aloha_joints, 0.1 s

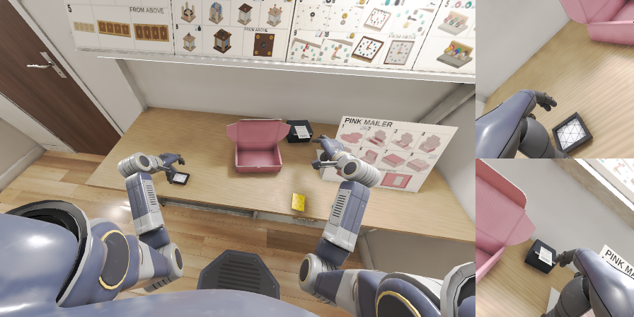R joints 2 13 16 101 20 -60 -24, 564 -263 935, 37 5 -93, 93 5 38, 96, tips 15 -12 123, 23 106 124, 6 106 126, -10 40 66, -22 39 60. L joints 25 8 6 101 21 -78 -36, 450 338 846, 0 0 -100, -100 10 0, 88, tips 15 5 124, 24 -98 126, 7 -98 125, -10 -40 66, -21 -39 59. Torso joints 620. Base. Camera 106 10 1472, 59 8 -81, 14 -99 0
[0.440, 0.139, 0.108, 1.754, 0.364, -1.368, -0.625, 0.92, 0.015, 0.005, 0.124, 0.024, -0.098, 0.126, 0.007, -0.098, 0.125, -0.010, -0.040, 0.066, -0.021, -0.039, 0.059, 0.034, 0.234, 0.281, 1.767, 0.353, -1.041, -0.417, 1.00, 0.015, -0.012, 0.123, 0.023, 0.106, 0.124, 0.006, 0.106, 0.126, -0.010, 0.040, 0.066, -0.022, 0.039, 0.060, 0.620, 0.000, 0.000, 0.000]

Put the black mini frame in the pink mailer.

[0.437, 0.124, 0.107, 1.742, 0.359, -1.338, -0.619, 0.92, 0.015, 0.004, 0.124, 0.024, -0.098, 0.126, 0.007, -0.098, 0.125, -0.010, -0.040, 0.066, -0.022, -0.039, 0.059, 0.034, 0.234, 0.281, 1.767, 0.353, -1.041, -0.417, 1.00, 0.015, -0.011, 0.123, 0.023, 0.106, 0.125, 0.006, 0.106, 0.126, -0.010, 0.040, 0.066, -0.021, 0.038, 0.061, 0.619, 0.000, 0.000, 0.000]
